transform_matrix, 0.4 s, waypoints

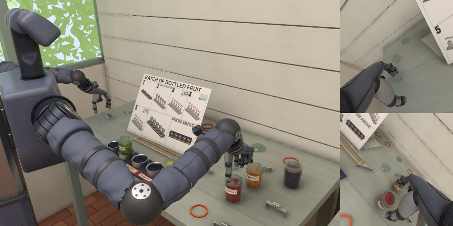R 548 -382 115, 0 0 -100, 87 50 0, 78, tips 15 0 124, 24 94 126, 6 94 125, -10 40 66, -22 39 60. L 370 471 92, 0 0 -100, -91 -42 0, 67, tips 15 -6 124, 24 -87 125, 7 -87 125, -10 -40 66, -21 -39 60. Base. Camera -20 -1044 700, 42 81 -40, 87 -48 -6
right matrix: -0.496 0.868 0.003 0.548 0.868 0.496 -0.003 -0.382 -0.004 0.001 -1.000 0.115; gripper: 0.078; thumb: 0.015 0.000 0.124; index: 0.024 0.094 0.126; middle: 0.006 0.094 0.125; ring: -0.010 0.040 0.066; little: -0.022 0.039 0.060
left matrix: 0.421 -0.907 0.000 0.370 -0.907 -0.421 -0.003 0.471 0.003 0.001 -1.000 0.092; gripper: 0.067; thumb: 0.015 -0.006 0.124; index: 0.024 -0.087 0.125; middle: 0.007 -0.087 0.125; ring: -0.010 -0.040 0.066; little: -0.021 -0.039 0.060
base: 0.000 0.000 0.000

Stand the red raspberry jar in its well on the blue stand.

right matrix: -0.496 0.868 -0.002 0.547 0.868 0.496 0.005 -0.382 0.005 0.001 -1.000 0.067; gripper: 0.079; ring: -0.010 0.040 0.065; little: -0.021 0.038 0.059
left matrix: 0.420 -0.907 0.000 0.370 -0.907 -0.420 -0.003 0.471 0.002 0.002 -1.000 0.092; index: 0.024 -0.088 0.125; middle: 0.006 -0.087 0.125
